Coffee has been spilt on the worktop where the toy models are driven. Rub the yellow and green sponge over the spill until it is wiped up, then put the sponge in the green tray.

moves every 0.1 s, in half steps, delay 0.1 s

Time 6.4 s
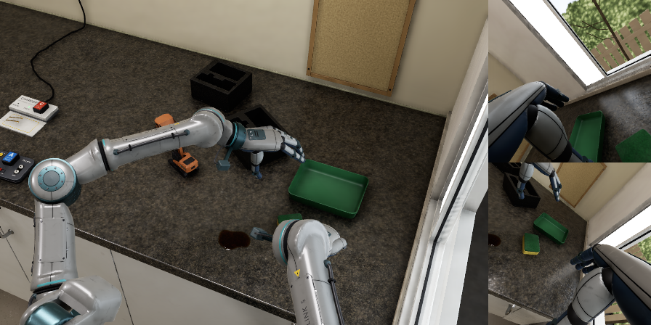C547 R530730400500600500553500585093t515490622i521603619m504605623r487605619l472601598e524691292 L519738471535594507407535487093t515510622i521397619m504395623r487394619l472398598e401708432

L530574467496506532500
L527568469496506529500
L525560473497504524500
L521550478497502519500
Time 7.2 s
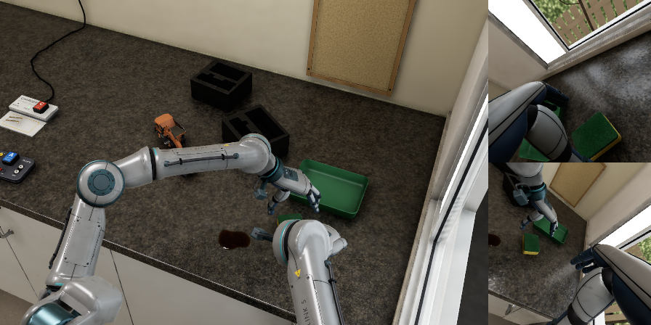C547 R530730400500600500553500585093t515490622i521603619m504605623r487605619l472601598e524691292 L528763460501600501400501491093t515510622i521397619m504395623r487394619l472398598e423707430

L498500501
hold
L500500500
L502512499
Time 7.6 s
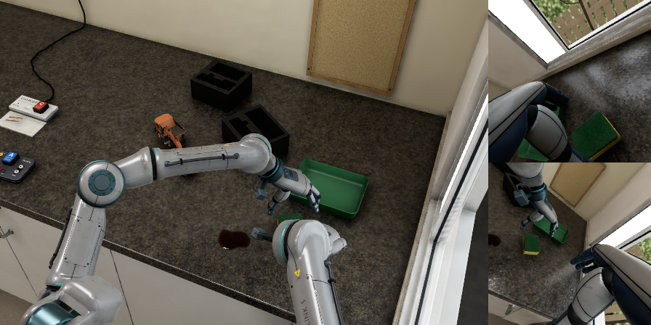C547 R530730400500600500553500585093t515490622i521603619m504605623r487605619l472601598e524691292 L528763460500600500400500491093t515510622i521397619m504395623r487394619l472398598e423707430

L502536499
L504558499
L504570502
L503568500
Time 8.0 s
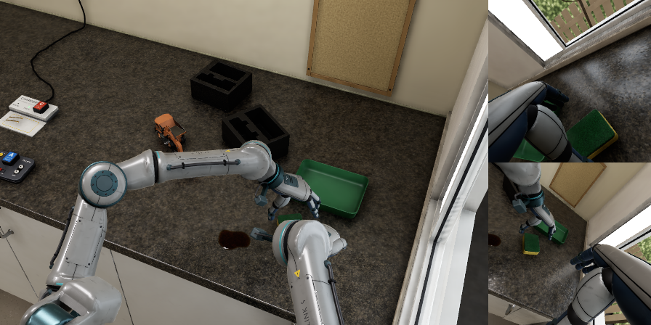C547 R530730400500600500553500585093t515490622i521603619m504605623r487605619l472601598e524691292 L528770460500600500400500491093t515510622i521397619m504395623r487394619l472398598e424709431

L502562499
L502546499
L500536497500498500500
L500524500
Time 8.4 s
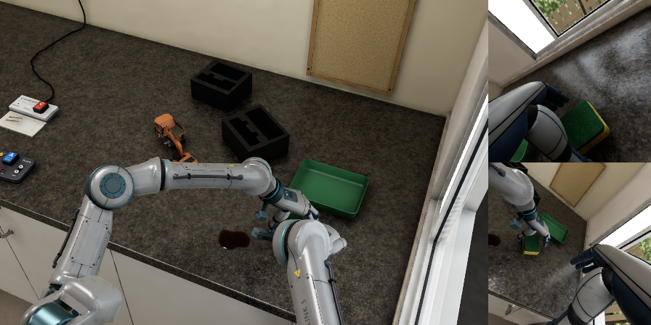C547 R530730400500600500553500585093t515490622i521603619m504605623r487605619l472601598e524691292 L529783460500600500400500491093t515510622i521397619m504395623r487394619l472398598e426712432

hold
hold
hold
hold
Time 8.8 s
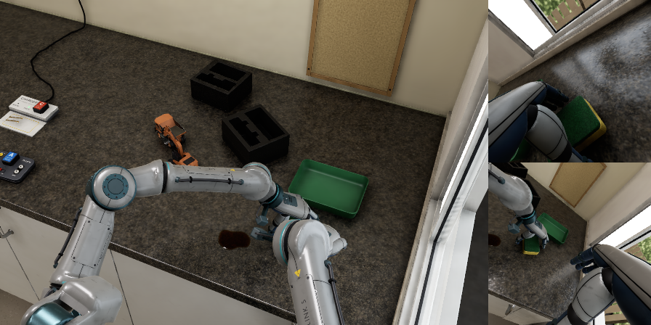C547 R530730400500600500553500585093t515490622i521603619m504605623r487605619l472601598e524691292 L529786460500600500400500490093t515510622i521397619m504395623r487394619l472398598e427713433

hold
L500502500t500488500i500511503m500512500r500512500l500508504
hold
Lt500489500i500510503m500511500r500510499l500508504
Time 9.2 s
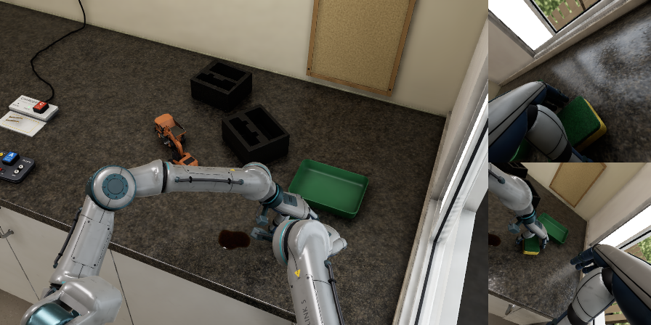C547 R530730400500600500553500585093t515490622i521603619m504605623r487605619l472601598e524691292 L529786460500600500400500490093t515507622i521399620m504398623r488398620l472400599e427713433

Lt500488500i500508502m500512500r500510499l500506503
L500498500t500489500i500510501m500512500r500512500l501507503
L500494500t500491500i500506501m500505500r500506500l501509503
L498480501i500504500m500504500r500505500l500504501e491498501
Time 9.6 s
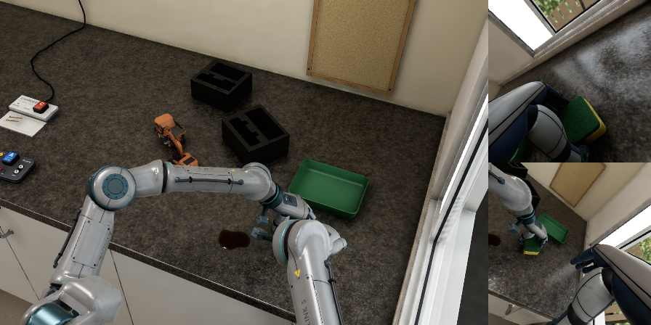C547 R530730400500600500553500585093t515490622i521603619m504605623r487605619l472601598e524691292 L529786460500600500400500490061t515491622i521414623m504416623r488415619l472412605e427713433

L494464502500498500500t500498500i500503500l500504501
L474454501500488500500
L451452500500480500500t500497500i500503500
L428466499500476500500t500491499i500503500m500503499r500504500l500503501
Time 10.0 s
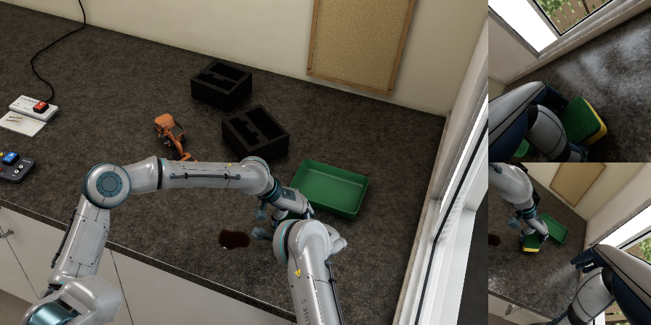C547 R531730400500600500553500585093t515490622i521603619m504605623r487605619l472601598e524691292 L525778461500600500401500484059t515491622i521416623m504417623r488418619l473417606e420707431

L415488501500474500500t502473494i499513499m500509498r500505500l500504501
L420510500498476501500t503459488i499522498m500513498r500505500
L437526500498480501500t502468490i500518498r500505500l500503501
L458538500498484501500t501483495i500511499r500506500l500504501
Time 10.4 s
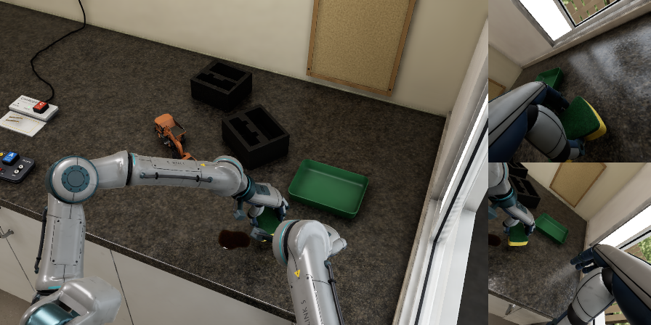C547 R530730400500600500553500585093t515490622i521603619m504605623r487605619l472601598e524691292 L510776460501600500405501469037t516476620i520423623m504423622r487421619l473421607e409699427

L476542500500490503500t500493499m500507499r500508500l500507501e499494496
L488540501t499497500i500507499m500506500r500509500l500507501
L496532501t499498500i500505500r500508500l500506500
L500518500t499497500r500506500l500504500
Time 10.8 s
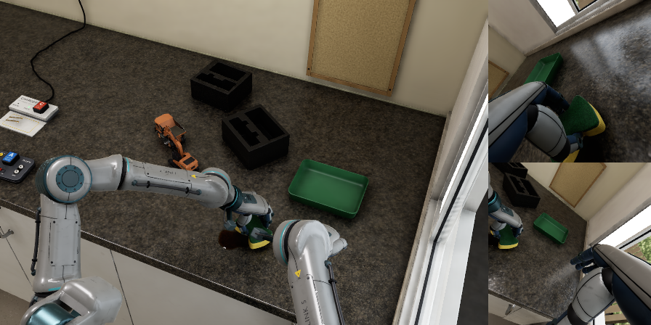C547 R530730400500600500553500585093t515490622i521603619m504605623r487605619l472601598e524691292 L504784460500600500408500461032t517474621i520427623m504428622r487427620l472427608e408697425

Lt499496500i500503500m500503500l500503500
Lt499495499r500504499
Lt499494499r500504499l500502500
L495502496t499494499
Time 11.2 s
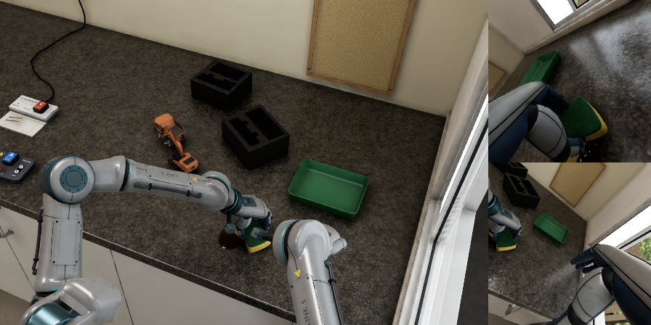C547 R530730400500600500553500585093t515490622i521603619m504605623r487605619l472601598e524691292 L504786460500600500408500461039t517481623i520426623m504429623r487431620l472431608e409698425

L478504472t499494499
L455504449i500503500
L430504451t499494499
L413502473500500500500
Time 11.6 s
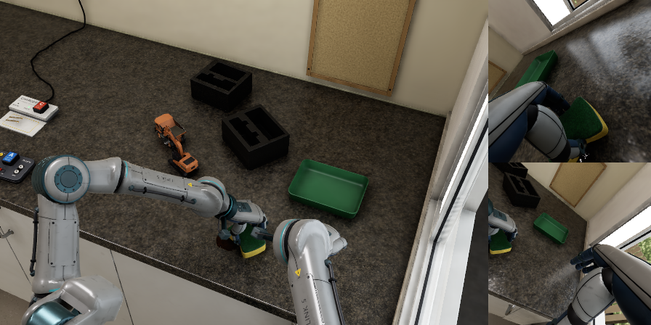C547 R530730401500600500553500585093t515490622i521603619m504605623r487605619l472601598e524691292 L499786454500600500408500461041t516483623i520425623m504429623r487431620l472432608e407693421

L422502510
L447504539
L489504561
L530502567
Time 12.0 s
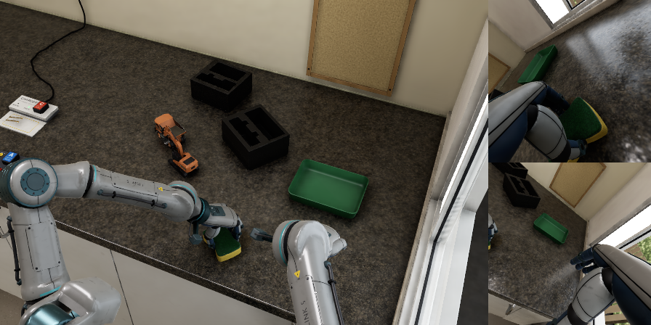C547 R530730400500600500553500585093t515490622i521603619m504605623r487605619l472601598e524691292 L484786454501600500408501461042t517484623i520425623m504429623r487432620l472432608e392694419

L567502554
L588500532
L580500496e572500509
L558500464
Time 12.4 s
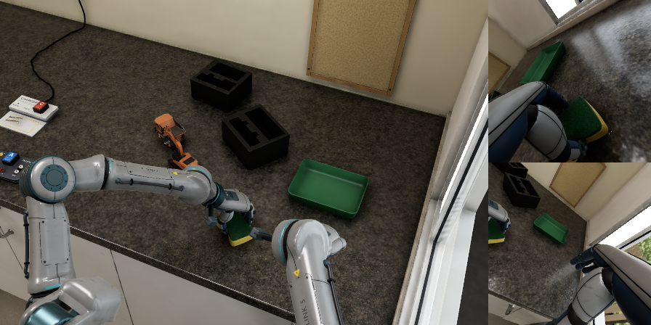C547 R530730400500600500553500585093t515490622i521603619m504605623r487605619l472601598e524691292 L495787466500600499408499461043t517485623i520426623m504429623r487432620l472432608e401700427

L518498441
L478500433
L438502446
L416502466
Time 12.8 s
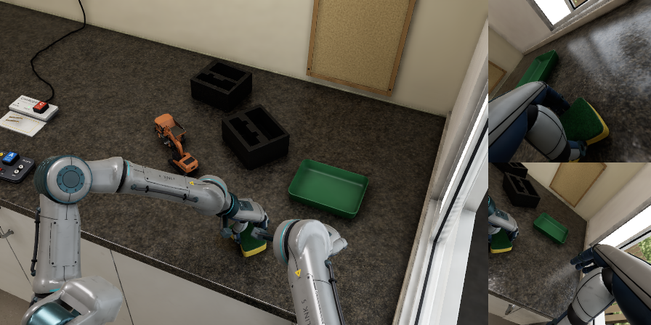C547 R531730400500600500553500585093t515490622i521603619m504605623r487605619l472601598e524691292 L500786455500600500408500461043t516485623i520426623m504429623r487432620l472432608e408694422

L417502499
L435504529
L473504553
L517504566
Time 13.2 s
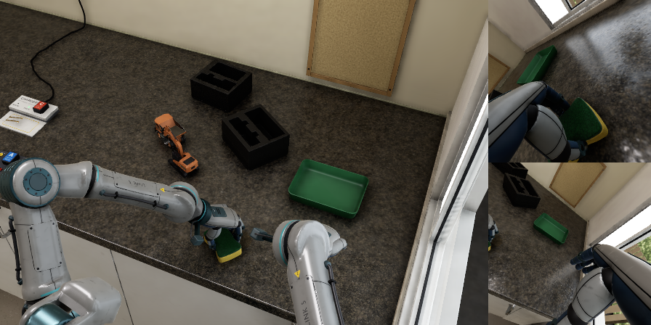C547 R530730400500600500553500585093t515490622i521603619m504605623r487605619l472601598e524691292 L484786453501600500408501461043t516485623i520426623m504429623r487432620l472432608e393692418

L557504558
L582502538
L585502507
L569500474
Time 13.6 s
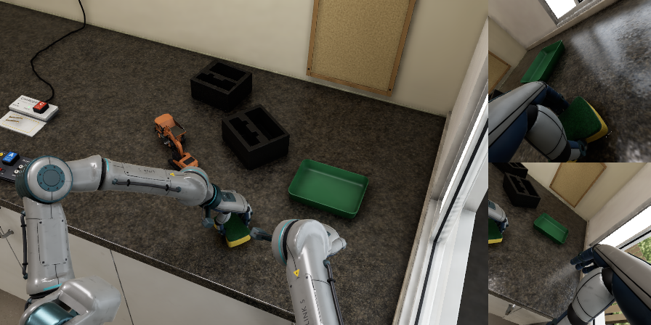C547 R530730400500600500553500585093t515490622i521603619m504605623r487605619l472601598e524691292 L493787465500600499408499461043t517486623i520426623m504429623r487432620l472432608e400700426

L531500447
L492500432
L449500441
L420502458
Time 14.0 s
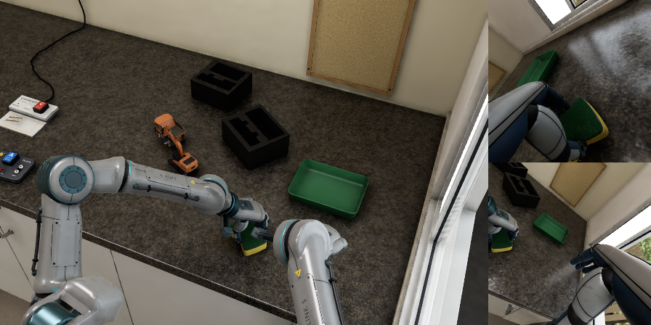C547 R531730400500600500553500585093t515490622i521603619m504605623r487605619l472601598e524691292 L501787456500600500408500461043t516485623i520426623m504429623r487432620l472432608e409693421

L414502489
L429502520
L464504547
L505504563e483546541
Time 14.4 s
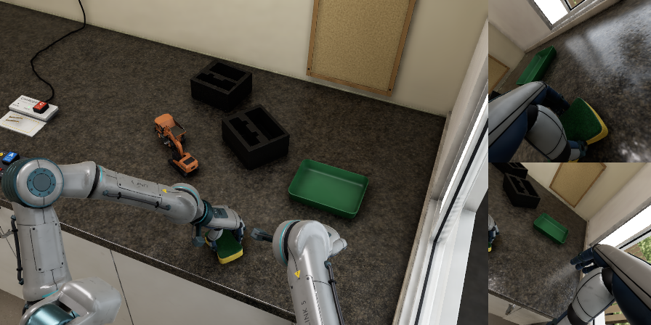C547 R530730400500600500553500585093t515490622i521603619m504605623r487605619l472601598e524691292 L485786452501600500408501461043t516485623i520426623m504429623r487432620l472432608e395691417

L548504562
L578502548
L586502518
L576500491
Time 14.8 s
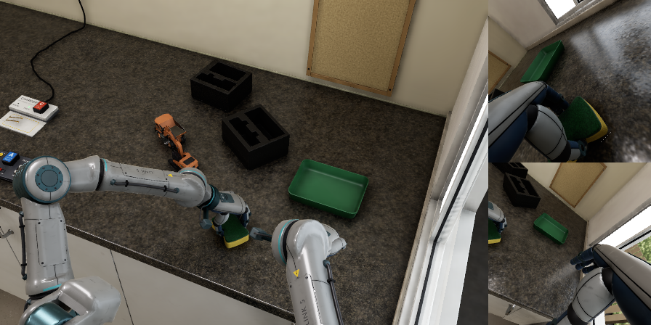C547 R530730400500600500553500585093t515490622i521603619m504605623r487605619l472601598e524691292 L492787465500600499408500461043t517486623i520426623m504429623r487432620l472432608e399699426

L547500484
hold
hold
hold
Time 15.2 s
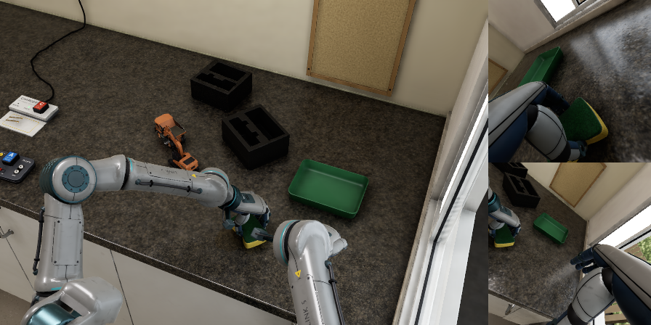C547 R530730400500600500553500585093t515490622i521603619m504605623r487605619l472601598e524691292 L503787463500600500408499461043t516486623i520426623m504429623r487432620l472432608e409698426

L509480506
L518456512502500499500
L533438523505496494500
L547434533506492488500e518496495
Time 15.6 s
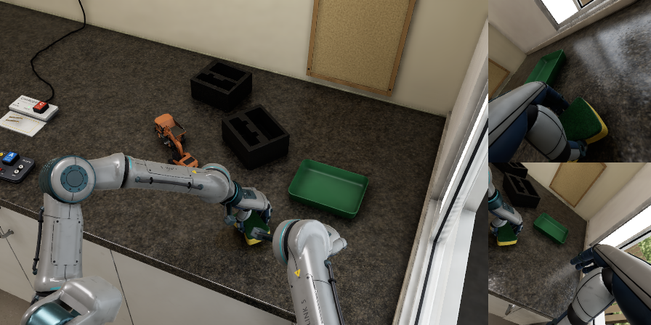C547 R530730400500600500553500585093t515490622i521603619m504605623r487605619l472601598e524691292 L504782465500600500408500461043t516486623i520426623m504429623r487432620l472432608e409698426

L563444541510490486500
L573462552511490485500
L580478556510490483500
L582486555510490483500
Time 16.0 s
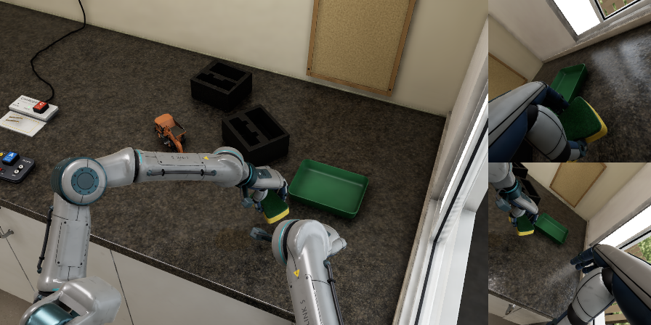C547 R530730400500600500553500585093t515490622i521603619m504605623r487605619l472601598e524691292 L519770476511599508412513455043t516486623i520426623m504429623r487432620l472432608e421700425

L583488557510488483500
L582488555511488485500
L580492552511490485500
L577496551511490485500
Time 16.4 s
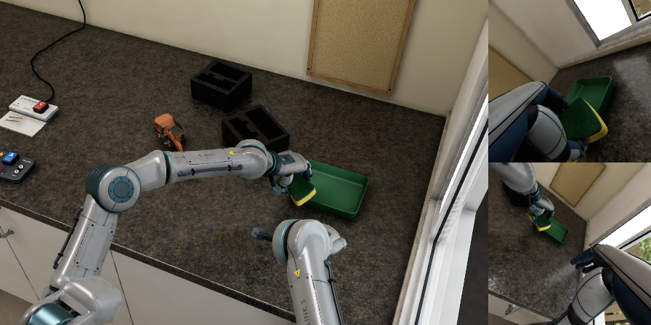C547 R530730400500600500553500585093t515490622i521603619m504605623r487605619l472601598e524691292 L537767488520597516418526449043t516486623i520426623m504429623r487432620l472432608e437708426

L565504545510492486500
L556506539508492487500
L544510532508494490500
L535510522507496493500
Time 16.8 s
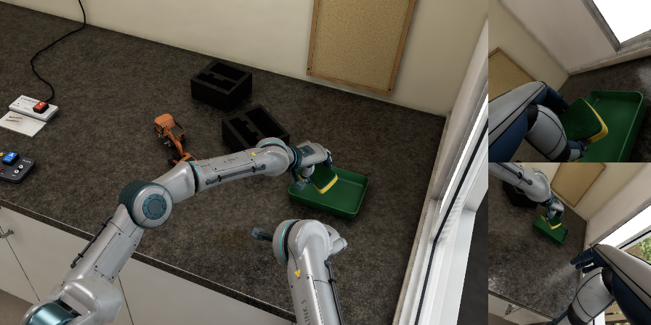C547 R530730400500600500553500585093t515490622i521603619m504605623r487605619l472601598e524691292 L549767497527594522423535446043t516486623i520426623m504429623r487432620l472432608e447718426

L521506512
L506502505503498498500
hold
hold
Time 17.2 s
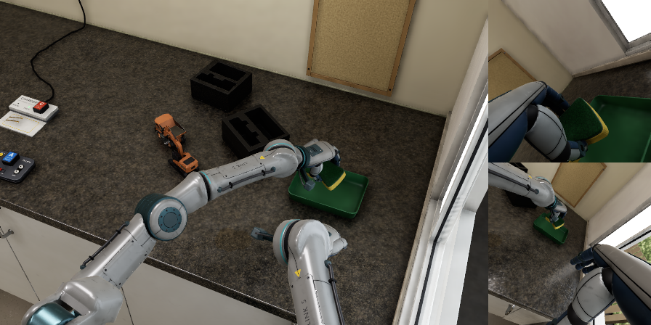C547 R530730400500600500553500585093t515490622i521603619m504605623r487605619l472601598e524691292 L554769500529592526425539446043t516486623i520426623m504429623r487432620l472432608e452726425

hold
L500522497
L501544494
L501552494
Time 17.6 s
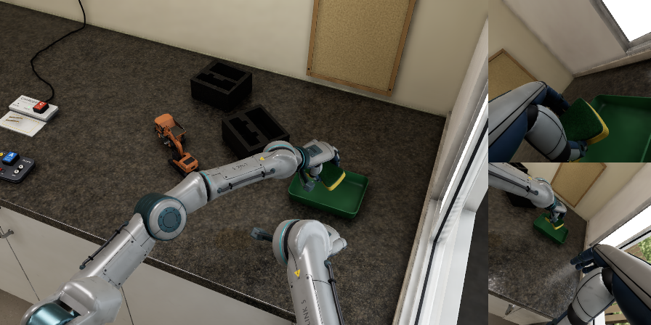C547 R530730400500600500553500585093t515490622i521603619m504605623r487605619l472601598e524691292 L554770500530592526426539446043t516486623i520426623m504429623r487432620l472432608e452726425

L500548497499500498500
L499538496
L498528497
L499514498
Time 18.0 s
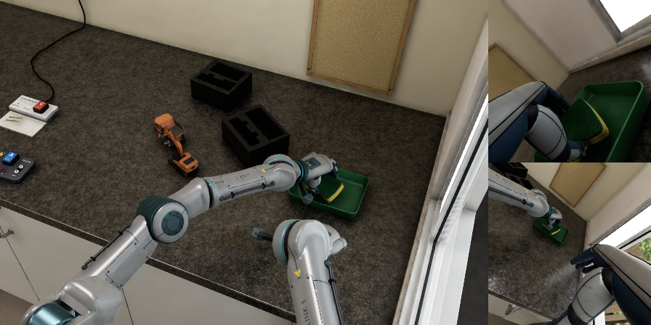C547 R530730400500600500553500585093t515490622i521603619m504605623r487605619l472601598e524691292 L554781499530592526426540446043t516486623i520426623m504429623r487432620l472432608e453728425

hold
hold
Lt499492499m500501499
L502500499t499497500i501497500m500496500r500495501l500494500
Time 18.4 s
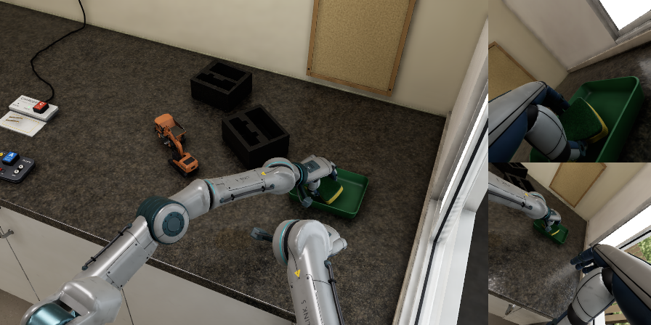C547 R530730400500600500553500585093t515490622i521603619m504605623r487605619l472601598e524691292 L554782499530592526426540446043t516486623i520426623m504429623r487432620l472432608e453729425

L502498499t499506500i501488500m500485501r500483501l499482498
L500496500t499512500i500483499m500480500r501477500l499478496
L500494500t499511499i500485498m500483499r501480498l500483496
L500490500t500508499l501491497
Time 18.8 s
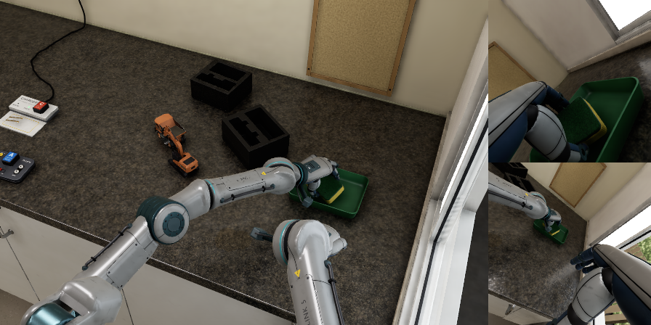C547 R530730400500600500553500585093t515490622i521603619m504605623r487605619l472601598e524691292 L554782499530592526426540446068t515495623i521411623m504411624r487412621l471413605e453728425

L500476500t500503499i500497499m500497499r500496499l501495498
L497458500
L491438494t500499500
L484424487e472442498
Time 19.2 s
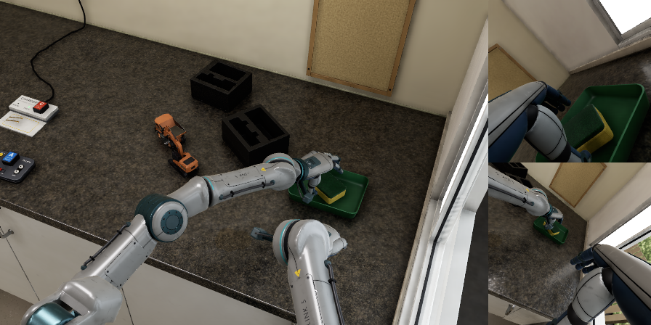C547 R530730400500600500553500585093t515490622i521603619m504605623r487605619l472601598e524691292 L554777499530592526426540446079t515499622i521406622m504406623r488405619l472406602e452726425

L474424477
L467432470
L462442466
L460454467
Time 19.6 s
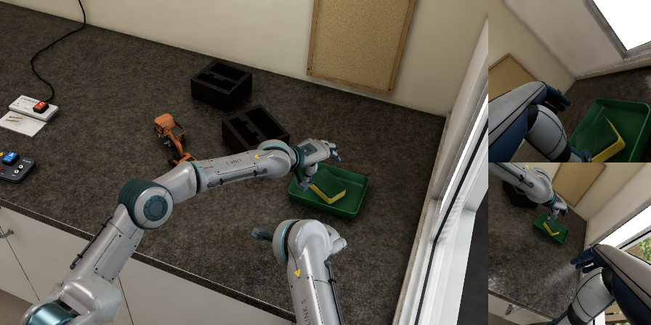C547 R530730400500600500553500585093t515490622i521603619m504605623r487605619l472601598e524691292 L549761494530592526426540446078t515499622i521406621m504406622r488405619l472406602e445711422

L465466471
L472476478
L485488489
L495496496
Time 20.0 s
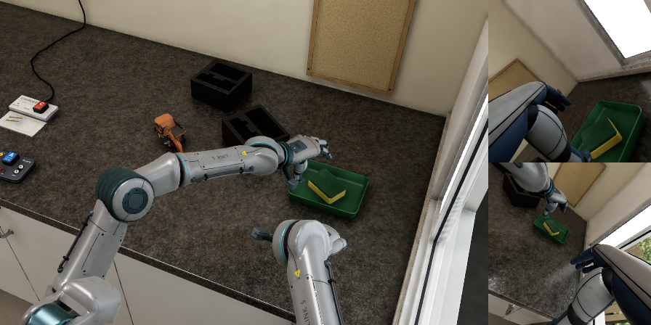C547 R530730400500600500553500585093t515490622i521603619m504605623r487605619l472601598e524692292 L542753488531592526426540446078t515499622i521406621m504406622r488405619l472406602e438698417

hold
hold
hold
hold
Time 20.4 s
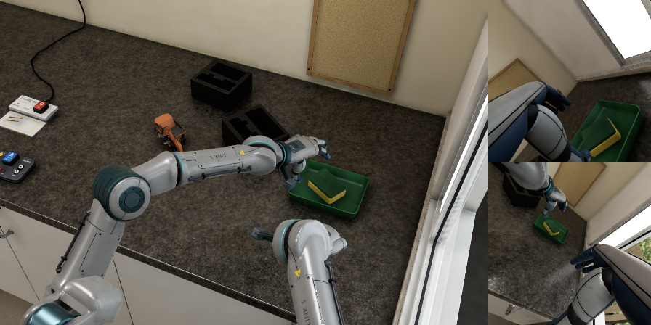C547 R530730400500600500553500585093t515490622i521603619m504605623r487605619l472601598e524691292 L541753487530592526426540446078t515499622i521406621m504406622r488405619l472406602e438697417

hold
hold
hold
hold
